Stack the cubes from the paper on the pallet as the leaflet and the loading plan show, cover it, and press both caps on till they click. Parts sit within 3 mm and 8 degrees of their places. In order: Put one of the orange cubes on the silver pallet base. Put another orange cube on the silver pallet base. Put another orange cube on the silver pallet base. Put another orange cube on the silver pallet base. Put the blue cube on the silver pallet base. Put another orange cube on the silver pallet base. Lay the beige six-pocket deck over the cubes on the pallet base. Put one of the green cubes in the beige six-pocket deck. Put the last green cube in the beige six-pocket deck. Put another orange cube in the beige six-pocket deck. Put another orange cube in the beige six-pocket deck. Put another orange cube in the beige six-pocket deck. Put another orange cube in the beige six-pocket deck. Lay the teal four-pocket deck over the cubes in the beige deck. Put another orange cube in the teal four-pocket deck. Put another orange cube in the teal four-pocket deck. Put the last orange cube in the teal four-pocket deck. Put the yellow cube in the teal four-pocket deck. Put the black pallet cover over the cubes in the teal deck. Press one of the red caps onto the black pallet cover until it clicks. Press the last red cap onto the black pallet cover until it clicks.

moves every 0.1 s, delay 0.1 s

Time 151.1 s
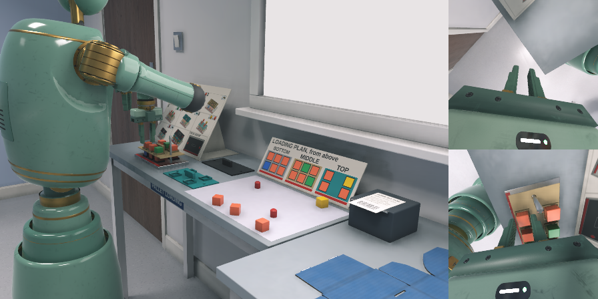C515 R430595634500600500582500557031e478544580 L393578708500600500473500404020e321519703

R506490464500499500500
R508495459e520496472
R510498458e519500469
R514500460e518501466
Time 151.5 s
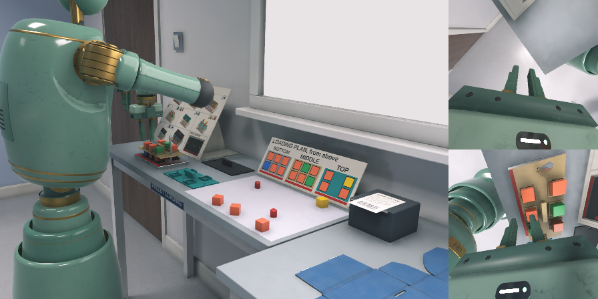C515 R432591622500600501582499557026e484542572 L393578708500600500473500404020e321519703

R520501460499499500500e518500460
R526500461e518499453
R531500461e516500447
R536500463499499500500e512500442
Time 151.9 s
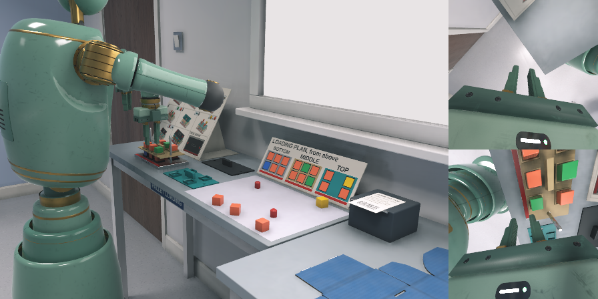C515 R440591605500600501581499558026e492542555 L393578708500600500473500404020e321519703

R540500465
R542501466500499500500
R544502467500499500500
R542504469
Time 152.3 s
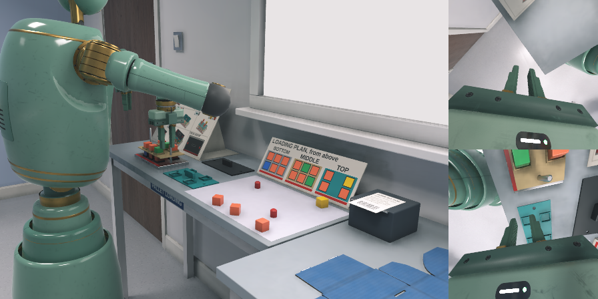C515 R457591591500600500581500559026e495542530 L393578708500600500473500404020e321519703

R537506474
R528509480
R519512486
R510511492
